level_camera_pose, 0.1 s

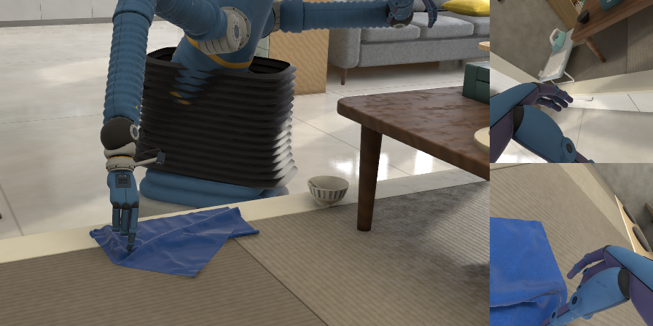R -248 699 1521, -5 100 2, 23 3 -97, 50, tips 14 -8 145, 15 80 142, 7 35 80, -9 32 70. L 551 322 2447, 0 100 0, -94 0 33, 116, tips 15 27 139, 23 -111 142, 6 -111 142, -10 -112 137. Camera 749, 1 32 95, 100 -2 0
R438675630495600502523503403050t500500500i500500500m500500500r500500500 L638581862500600500406500533116t500500500i500500500m500500500r500500500

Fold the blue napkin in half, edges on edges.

R442674628494600502516503401036t500509498i500490500
